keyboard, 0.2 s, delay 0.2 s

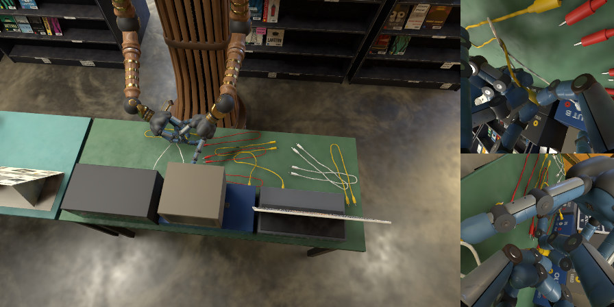R -250 1178 625, 83 39 -39, -17 -49 -85, 0, tips 0 16 156, 17 0 179, 0 -24 111, -17 0 179. L -238 1176 592, -67 66 -33, 67 73 9, 5, tips 0 13 161, 129 0 171, -1 -12 161, -124 0 174. Base. Camera 2061, -2 91 41, 100 3 0

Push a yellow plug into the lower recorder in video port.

R> a1 f1 L> x5
